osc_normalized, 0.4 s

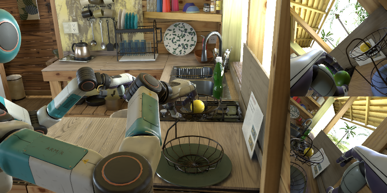R 571 -223 386, 52 9 -85, 84 14 53, 63, tips 15 8 122, 24 87 123, 6 87 123, -8 31 78, -18 33 70. L 608 114 319, 55 -4 -84, -82 15 -54, 32, tips 15 -21 122, 24 -68 123, 6 -69 122, -8 -29 64, -17 -31 56. Camera -30 -884 757, 53 77 -35, 81 -58 -6

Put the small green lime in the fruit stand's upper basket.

[0.000, 0.000, 0.000, 0.000, 0.000, 0.000, -0.36, 0.000, 0.000, 0.000, 0.000, 0.000, 0.000, 0.000, 0.000, 0.000, 0.000, 0.000, 0.000, 0.000, 0.000, 0.000, 0.307, -0.466, 0.171, 0.239, -0.007, -0.291, 0.63, 0.000, 0.000, 0.000, 0.000, 0.000, 0.000, 0.000, 0.000, 0.000, 0.000, 0.000, 0.000, 0.000, 0.000, 0.000]
